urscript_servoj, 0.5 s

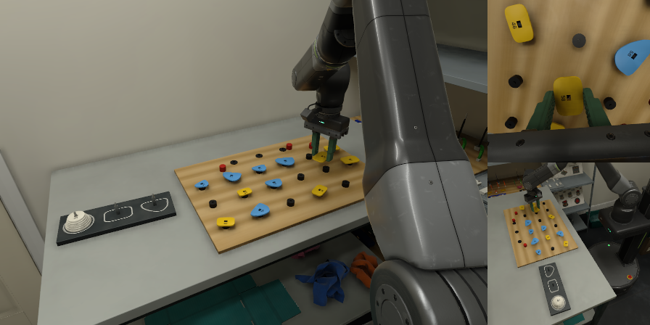R joints 17 53 69 0 59 -131, 607 -241 72, 0 0 -100, 92 40 0, 38. Torso joints 447. Base. Camera -32 250 519, 80 -31 -52, -37 -93 -2
servoj([0.3048, 0.9192, 1.2004, -0.0005, 1.0225, -2.2864])
rq_move(167)
set_torso([0.447])
set_base([0.000, 0.000, 0.0000])

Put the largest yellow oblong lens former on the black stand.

servoj([0.2211, 0.8806, 1.2572, 0.0010, 1.0061, -2.1781])
rq_move(179)
set_base([0.000, 0.000, -0.0001])
